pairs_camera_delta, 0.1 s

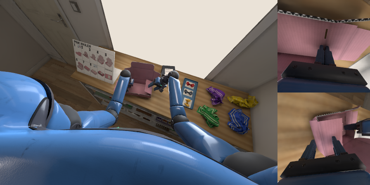R 117 -44 870, -54 31 79, -82 -39 -41, 54. L -87 -62 946, 4 30 95, -98 -19 9, 7. Camera 824, 0 -47 -88

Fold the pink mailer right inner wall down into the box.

R: position x=-4 y=+0 z=+5 rotation rx=-0.2 ry=+0.7 rz=-0.4 grip=+1 | L: position x=+0 y=+4 z=+6 rotation rx=-0.2 ry=+0.2 rz=-0.1 grip=-1
